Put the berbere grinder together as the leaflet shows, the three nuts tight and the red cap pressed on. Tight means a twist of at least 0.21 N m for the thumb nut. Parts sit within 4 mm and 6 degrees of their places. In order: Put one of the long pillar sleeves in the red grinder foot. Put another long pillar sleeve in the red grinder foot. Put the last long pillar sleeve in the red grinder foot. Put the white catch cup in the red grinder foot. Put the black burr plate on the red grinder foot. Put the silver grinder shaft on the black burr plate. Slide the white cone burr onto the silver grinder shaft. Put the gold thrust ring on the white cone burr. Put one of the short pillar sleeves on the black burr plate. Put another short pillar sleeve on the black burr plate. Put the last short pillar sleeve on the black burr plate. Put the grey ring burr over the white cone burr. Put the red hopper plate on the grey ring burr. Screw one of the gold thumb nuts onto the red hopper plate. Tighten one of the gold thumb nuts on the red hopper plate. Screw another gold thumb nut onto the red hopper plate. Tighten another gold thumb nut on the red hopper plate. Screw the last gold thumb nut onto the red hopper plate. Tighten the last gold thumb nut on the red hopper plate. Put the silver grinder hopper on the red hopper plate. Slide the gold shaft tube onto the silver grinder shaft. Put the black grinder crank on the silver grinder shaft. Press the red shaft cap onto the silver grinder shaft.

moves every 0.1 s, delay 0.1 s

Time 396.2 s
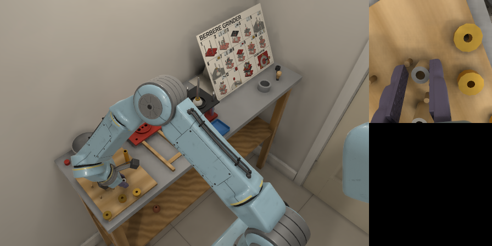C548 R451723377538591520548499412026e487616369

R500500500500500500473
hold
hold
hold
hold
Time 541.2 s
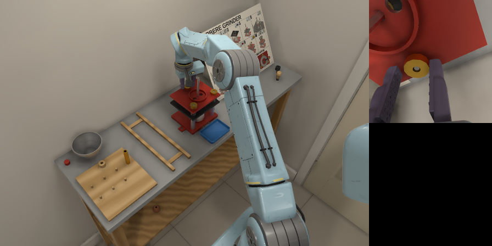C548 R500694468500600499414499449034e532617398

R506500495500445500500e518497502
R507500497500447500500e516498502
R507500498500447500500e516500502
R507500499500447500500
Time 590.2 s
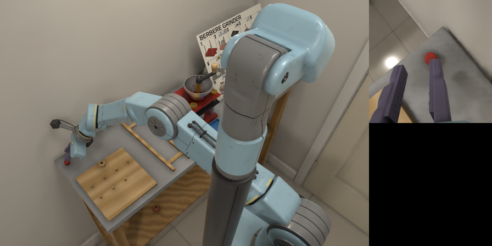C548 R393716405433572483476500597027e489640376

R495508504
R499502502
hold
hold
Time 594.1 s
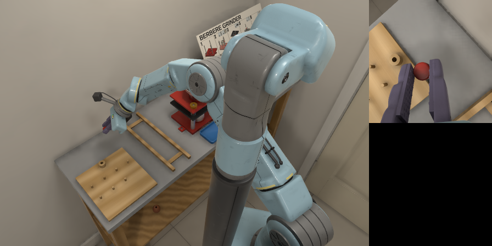C548 R431699423431570484477500597018e516616388

R544480521
R544481521
R544480522
R545480522
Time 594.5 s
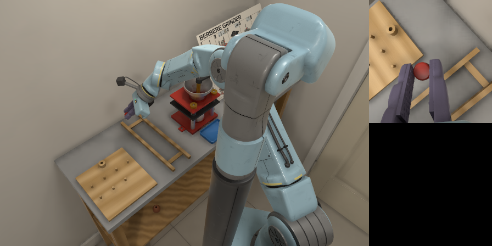C548 R450690432431570484477500597018e529608390

R544481521
R544481521
R543481521
R543482520
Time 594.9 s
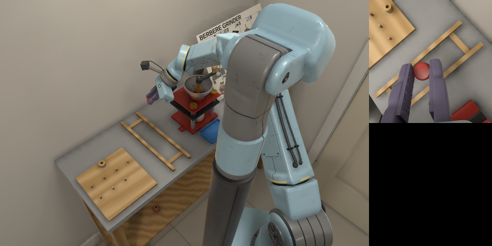C548 R470681441431570484477500597018e541603390

R544482521e527496502
R544482521
R544483521
R544483521
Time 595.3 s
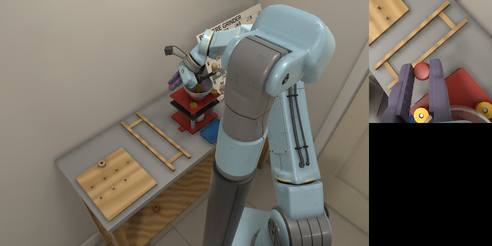C548 R489673451431570484477500597018e553601391

R544484521
R541487520
R534492517
R522500511
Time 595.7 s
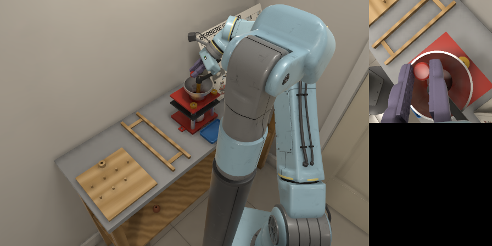C548 R508666459431570483477500597018e562601393

R510507505
R503507502
R501503501
hold
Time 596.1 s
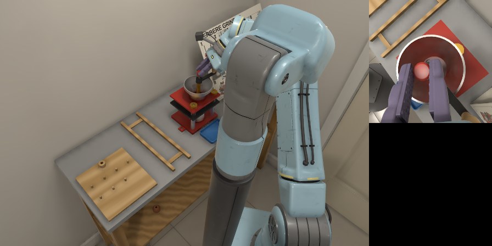C548 R512668462431570483477500597018e564604395

hold
R499501500
R499503500
R499504500
R500503500
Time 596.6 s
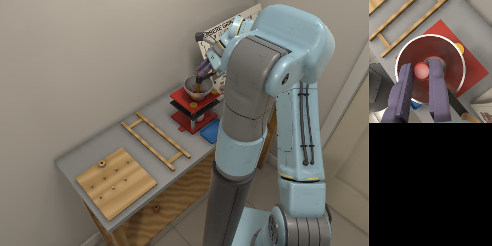C548 R512669462431570483477500597018e564604396

R500503499
R500503500
R500503500
R500503500
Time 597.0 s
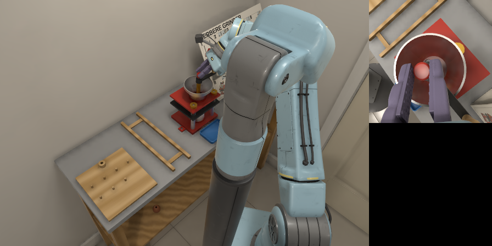C548 R512670462431570483477500597018e564604396

R500503500
R500503500
hold
hold
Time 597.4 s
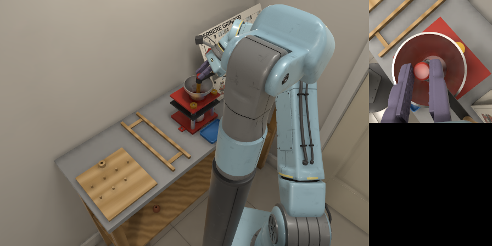C548 R512672462431570483477500597018e564605396

hold
R499500500
R498500499
R498501499
R498501499
R499502499
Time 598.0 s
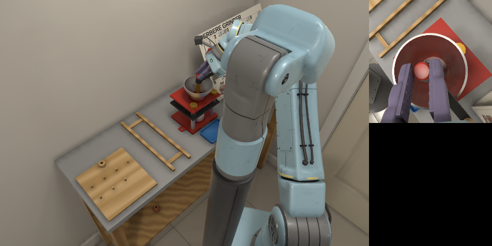C548 R511672461431570483477500597018e564605396

R500503500
R500503500
R500505500
R500506501
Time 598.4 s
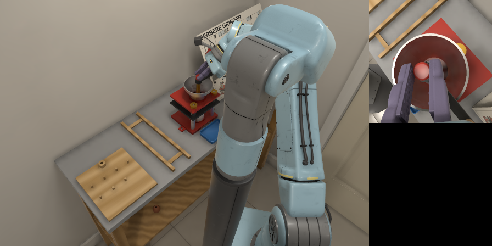C548 R511672461431570483477500597018e564605396

R500507501
hold
hold
R500502501
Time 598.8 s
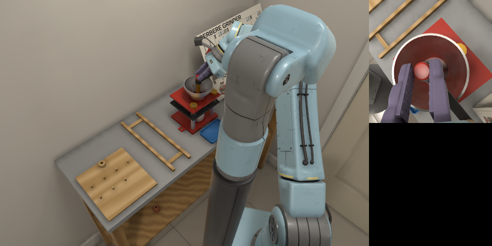C548 R511672461430570483477500597018e564605397

R500499500
R499498500
hold
hold
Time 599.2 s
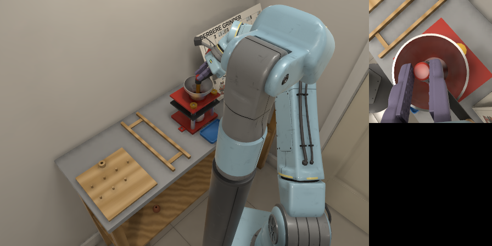C548 R511672461431570483477500597018e564605396

hold
R500500500
R500501500500500501515
R500501499500500500508
hold
R499500500
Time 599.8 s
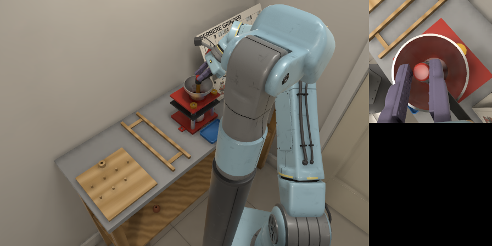C548 R511672461431570483477500597026e564605396

hold
hold
hold
hold
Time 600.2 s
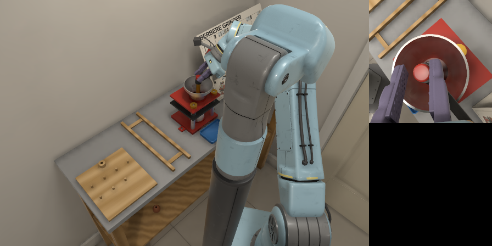C548 R511672461431570483477500597027e564605396

hold
R501501499
hold
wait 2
R499492501
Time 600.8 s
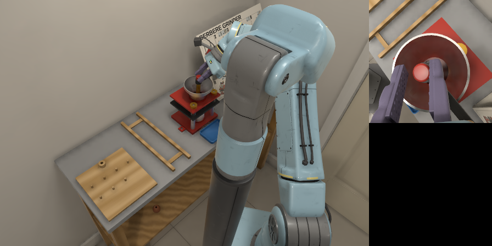C548 R511673461431570483477500597027e564605396

R500483501
R502474493
R506469483500500501533
R509467472
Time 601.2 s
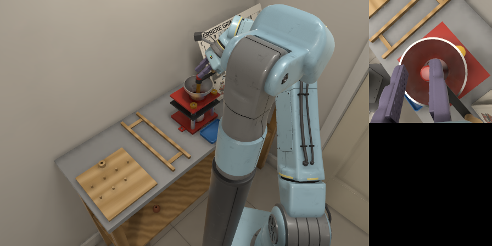C548 R511666460431570483477500597027e564602394

R511468465500500500500
R511474465
R510481469
R507493478
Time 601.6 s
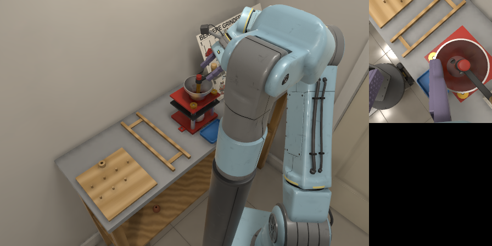C548 R516653447431570484477499597060e567589380

R504501485
R502503493
hold
hold
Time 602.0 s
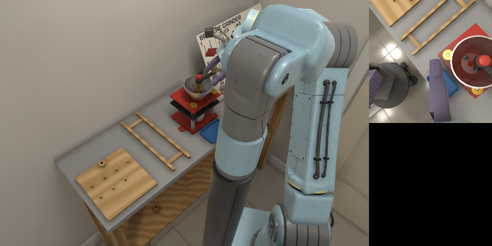C548 R518651440430570484477500597060e568584373

hold
hold
hold
hold
